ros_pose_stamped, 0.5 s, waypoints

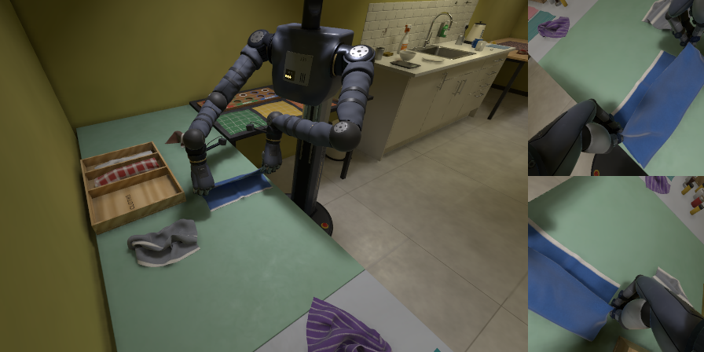R 589 -85 65, -14 -41 -90, 34 84 -43, 0, tips 13 45 123, 20 52 126, 4 48 125, -12 47 122, -28 49 110. L 346 13 71, -14 -41 -90, -62 -67 40, 0, tips 14 -43 124, 22 -51 126, 4 -48 126, -13 -47 121, -28 -49 109. Base. Camera 1059 566 732, -63 -48 -61, -62 78 2
right_pose: {position: {x: 0.5893, y: -0.0846, z: 0.0654}, orientation: {x: -0.183, y: -0.958, z: 0.221, w: 0.029}}
right_gripper: {position: 0.0000}
right_thumb: {thumb_x: 0.0133, thumb_y: 0.0453, thumb_z: 0.1235}
right_index: {index_x: 0.0204, index_y: 0.0517, index_z: 0.1260}
right_middle: {middle_x: 0.0043, middle_y: 0.0483, middle_z: 0.1251}
right_ring: {ring_x: -0.0124, ring_y: 0.0473, ring_z: 0.1217}
right_little: {little_x: -0.0281, little_y: 0.0489, little_z: 0.1095}
left_pose: {position: {x: 0.3455, y: 0.0127, z: 0.0712}, orientation: {x: 0.914, y: -0.338, z: 0.005, w: 0.222}}
left_gripper: {position: 0.0000}
left_thumb: {thumb_x: 0.0145, thumb_y: -0.0428, thumb_z: 0.1244}
left_index: {index_x: 0.0215, index_y: -0.0514, index_z: 0.1260}
left_middle: {middle_x: 0.0039, middle_y: -0.0484, middle_z: 0.1257}
left_ring: {ring_x: -0.0130, ring_y: -0.0470, ring_z: 0.1215}
left_little: {little_x: -0.0277, little_y: -0.0493, little_z: 0.1092}
base: {forward: 0.0000, left: 0.0000, turn_left: 0.000}

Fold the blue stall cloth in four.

right_pose: {position: {x: 0.5971, y: -0.0653, z: 0.0443}, orientation: {x: -0.181, y: -0.944, z: 0.273, w: 0.034}}
right_gripper: {position: 0.0002}
right_thumb: {thumb_x: 0.0170, thumb_y: 0.0635, thumb_z: 0.1155}
right_index: {index_x: 0.0195, index_y: 0.0369, index_z: 0.1201}
right_middle: {middle_x: 0.0049, middle_y: 0.0436, middle_z: 0.1220}
right_ring: {ring_x: -0.0124, ring_y: 0.0480, ring_z: 0.1217}
right_little: {little_x: -0.0276, little_y: 0.0493, little_z: 0.1095}
left_pose: {position: {x: 0.3541, y: 0.0355, z: 0.0471}, orientation: {x: 0.902, y: -0.333, z: 0.009, w: 0.276}}
left_gripper: {position: 0.0003}
left_thumb: {thumb_x: 0.0186, thumb_y: -0.0693, thumb_z: 0.1120}
left_index: {index_x: 0.0192, index_y: -0.0336, index_z: 0.1180}
left_middle: {middle_x: 0.0047, middle_y: -0.0407, middle_z: 0.1212}
left_ring: {ring_x: -0.0130, ring_y: -0.0477, ring_z: 0.1215}
left_little: {little_x: -0.0275, little_y: -0.0496, little_z: 0.1091}
base: {forward: 0.0002, left: 0.0000, turn_left: 0.000}
